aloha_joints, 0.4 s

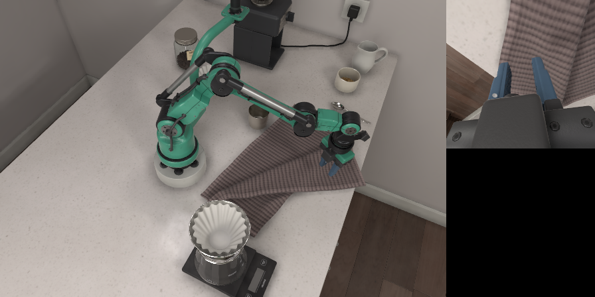R joints -18 39 118 2 92 139, 377 126 85, -3 2 -100, -85 52 4, 24. Camera 366 -446 841, -27 53 -80, 89 46 0
[-0.311, 0.682, 2.066, 0.027, 1.597, 2.427, 0.32]

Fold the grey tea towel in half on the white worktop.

[-0.372, 1.125, 1.818, 0.000, 1.574, 2.564, 0.32]
